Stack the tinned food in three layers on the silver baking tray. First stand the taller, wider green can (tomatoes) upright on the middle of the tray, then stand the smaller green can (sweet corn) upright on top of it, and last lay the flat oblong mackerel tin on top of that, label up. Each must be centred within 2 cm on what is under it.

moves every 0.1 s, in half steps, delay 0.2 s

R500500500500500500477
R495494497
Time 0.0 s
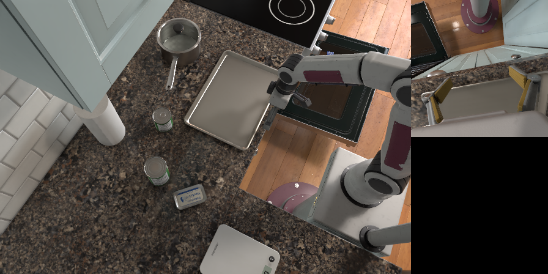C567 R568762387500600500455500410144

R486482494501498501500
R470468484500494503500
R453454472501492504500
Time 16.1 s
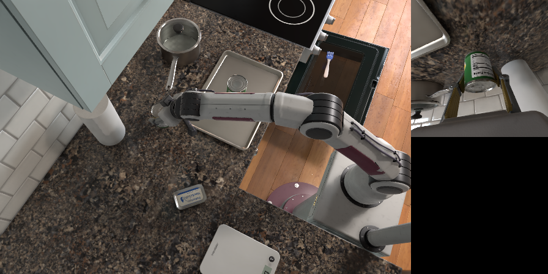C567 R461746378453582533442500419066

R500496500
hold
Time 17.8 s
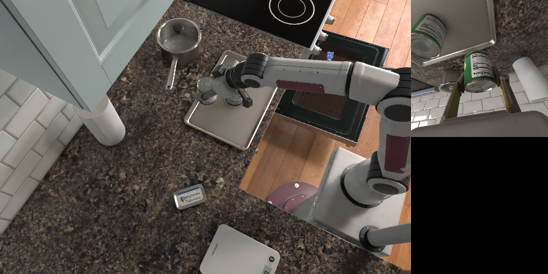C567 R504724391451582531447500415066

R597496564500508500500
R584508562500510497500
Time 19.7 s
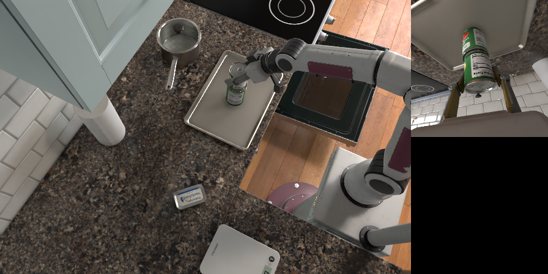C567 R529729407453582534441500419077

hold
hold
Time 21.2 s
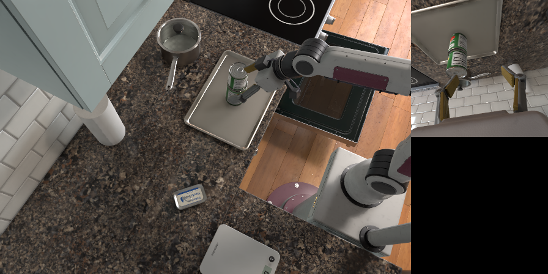C567 R528710382447582523461500408114

R434552390497460500500
R436556389499460501495
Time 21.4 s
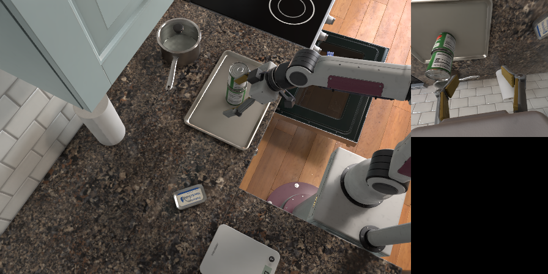C567 R522713372445582517473501404116

R439560386499462501500
R441562386499462501500
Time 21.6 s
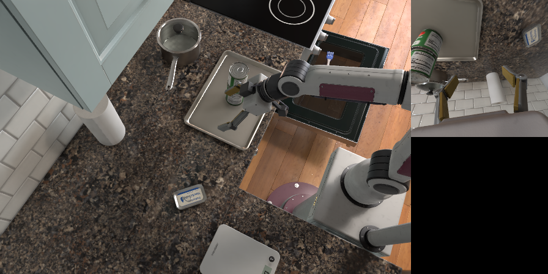C567 R518716365444582511481501402117

R447562389497466500505
R451562391499468501500
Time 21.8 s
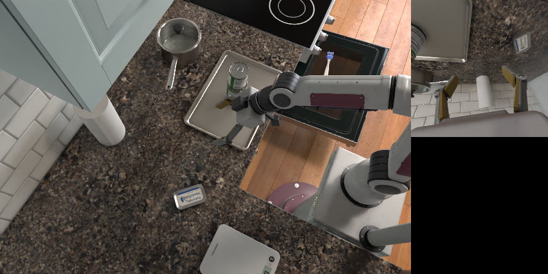C567 R511723352443582503496501400117

R452562392499470501500
R453566390500474500500
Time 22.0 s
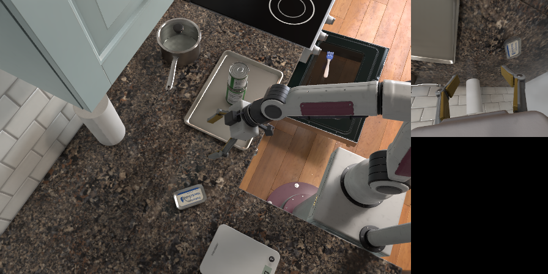C567 R507728343443582497506500400112

R453570390500476500500
R458572390499478501500
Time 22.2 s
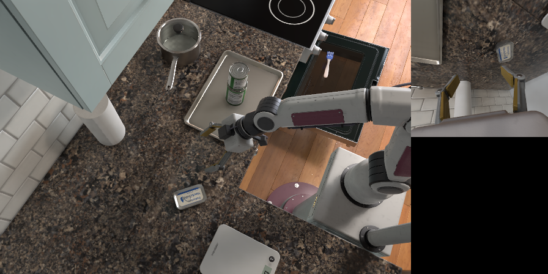C567 R502733333443582492515501401112

R465570397499480501500
R469564407499482501500
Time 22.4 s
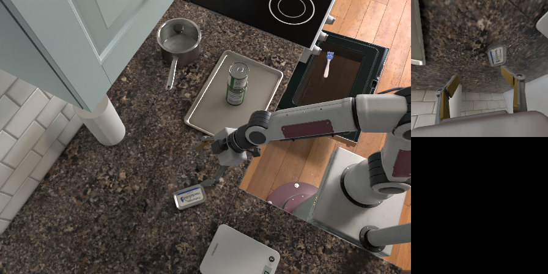C567 R498739323444582488522501402112

R473554430499486501500
R479544455
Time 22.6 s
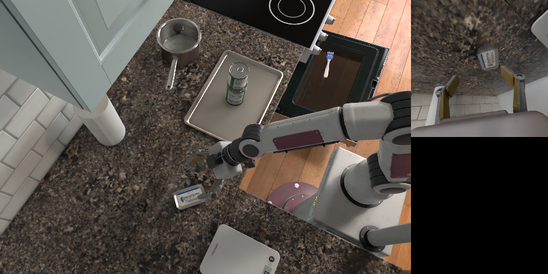C567 R496744316445582485526500403112

R489528478500496500500
R494514490500498500500
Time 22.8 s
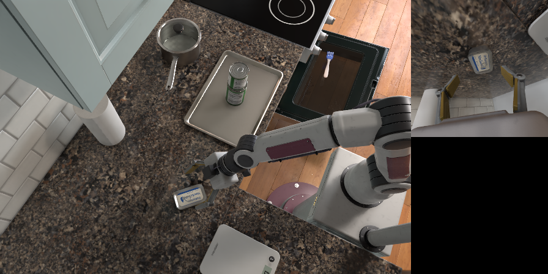C567 R493749309445582483531500405112

hold
hold
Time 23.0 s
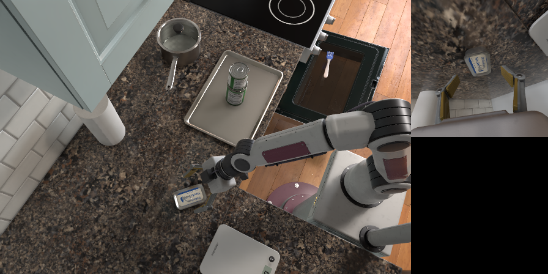C567 R492752307446582482532500405112

hold
R496512498
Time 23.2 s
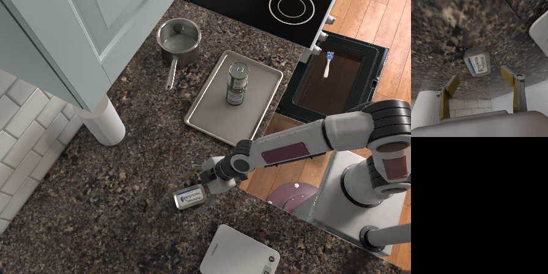C567 R491753306446582482532500405112

R490524498
R485536495
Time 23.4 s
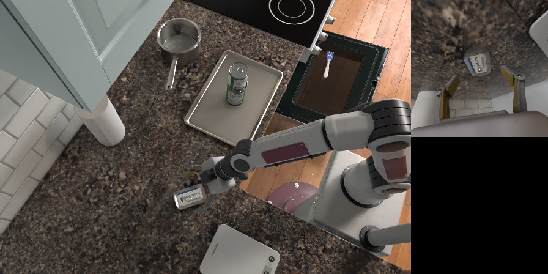C567 R491753306446582482532500405112

R483540493
R486538494
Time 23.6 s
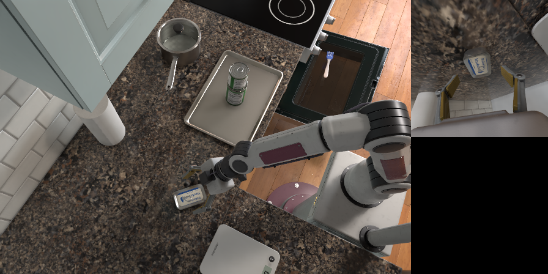C567 R490755306446582482532500405112

R488530495
hold
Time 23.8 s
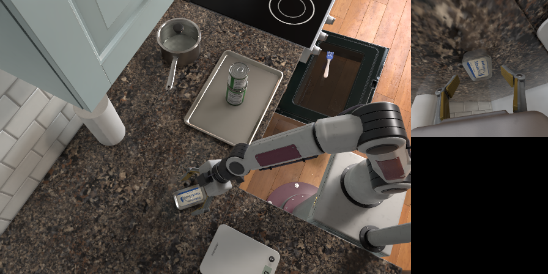C567 R489759306446582482532500405112

hold
R500500500
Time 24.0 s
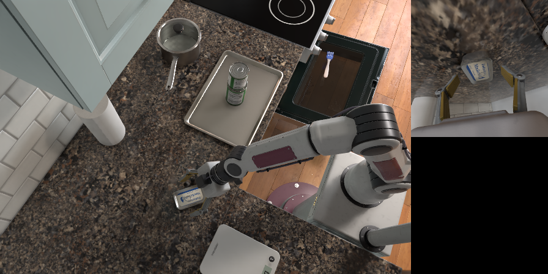C567 R488762305446582482532500405112

R500500500500500500460
R500500500500500500460
R500500500500500500460
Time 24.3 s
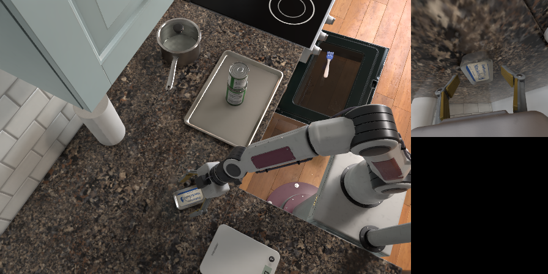C567 R488762305446582482532500405112

hold
R500500500500500500460
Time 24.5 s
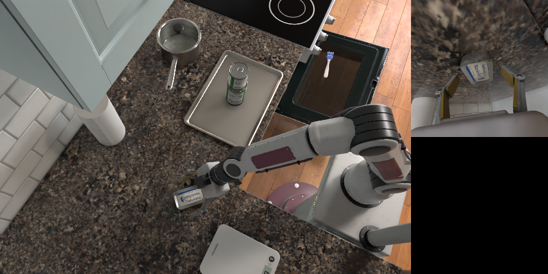C567 R488762305446582482533500405109

R500500500500500500476
hold
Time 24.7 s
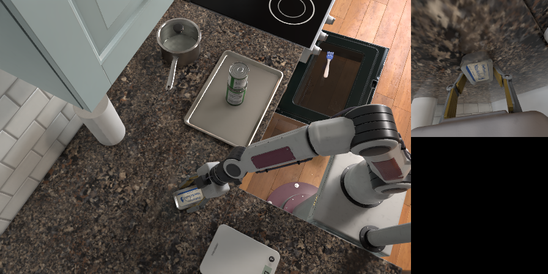C567 R488762305446582482532500405072

hold
hold
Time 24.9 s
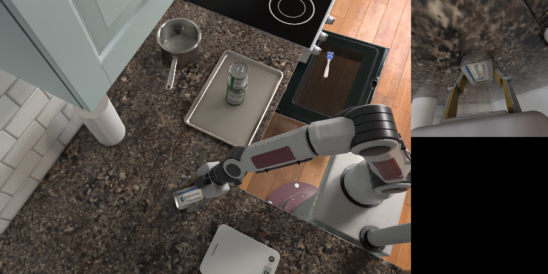C567 R488762305446582482533500405072

hold
R500498500
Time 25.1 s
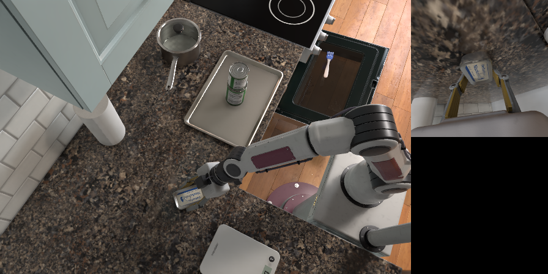C567 R488762305446582482533500405065

R500486500
R501470501
R504446510500502500500
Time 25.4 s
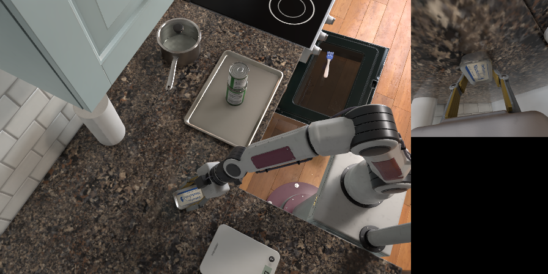C567 R488762305446582482533500405065

R507430520500504500500
R510434526500506500500
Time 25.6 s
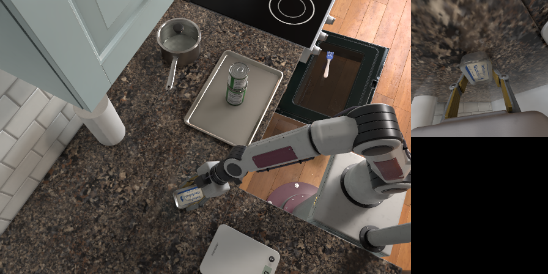C567 R488760305446582482533500405065

R510450523500506500500
R506474513
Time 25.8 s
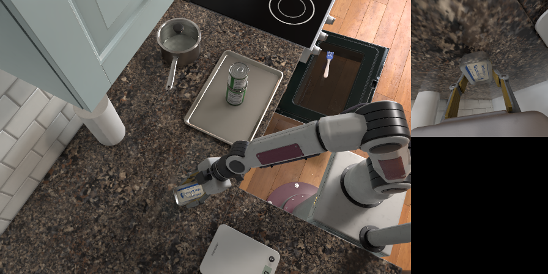C567 R488754306445582482532500405065

R502488506
hold
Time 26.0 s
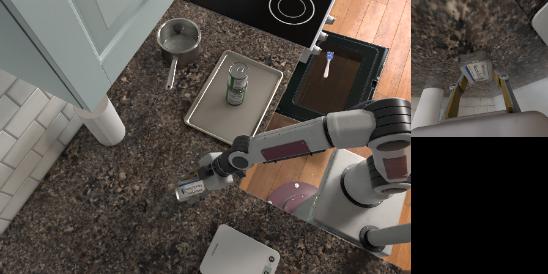C567 R490748309445582483529500404065

hold
hold
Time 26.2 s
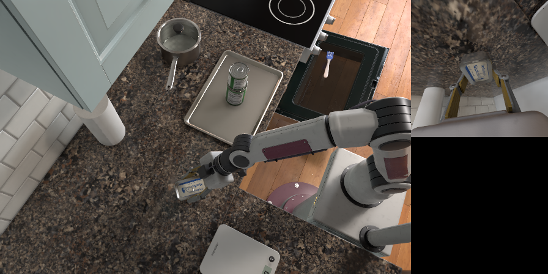C567 R490748309445582484529500404065

R504488510500502500500
R509474522500504500500
R516452539500508500500
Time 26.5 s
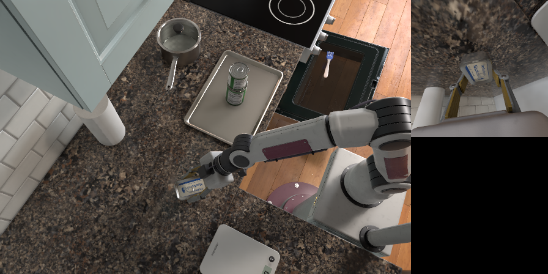C567 R490748309445582484529500404065

R522436552500512500500
R530424570500518500500
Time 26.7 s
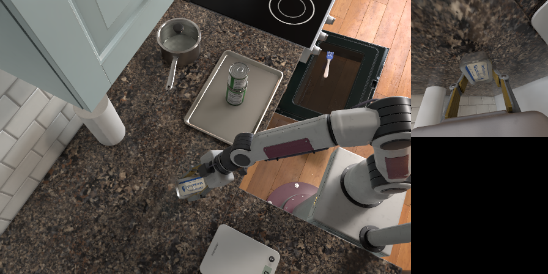C567 R490746311445582484528500404065

R536422583500522500500
R540422596500526500500
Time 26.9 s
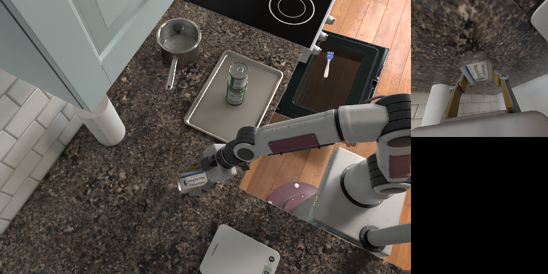C567 R492741315444582486525500403065

R541422603501526499500
R543426606501528499500
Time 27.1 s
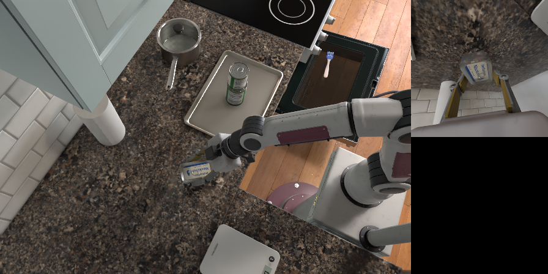C567 R495734322443582489519500402065

R543430606501530499500
R543434606500532500500
